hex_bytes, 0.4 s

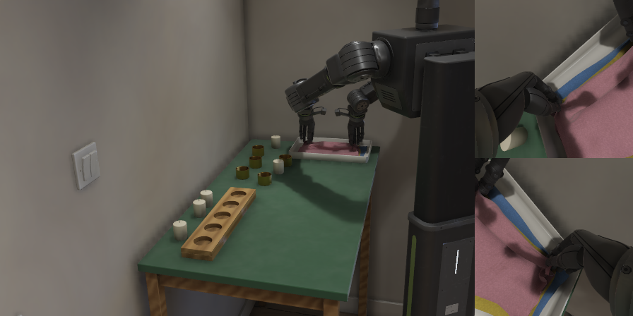R 433 711 2040, -3 98 -19, 13 19 97, 0, tips 15 38 105, 18 47 107, 3 37 105, -11 38 103, -24 40 92. L 268 709 2087, -5 98 -19, -27 -19 -94, 0, tips 10 -33 105, 18 -42 105, 8 -44 107, -10 -38 102, -23 -40 92. Base. Camera 749, -2 35 94, 100 5 0

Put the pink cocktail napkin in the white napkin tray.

7D38547BD7817F37FFFFF8008008008008008008008008008008008008008008007E87A17BF879807809FFF800800800800800800800800800800800800800800800800800800
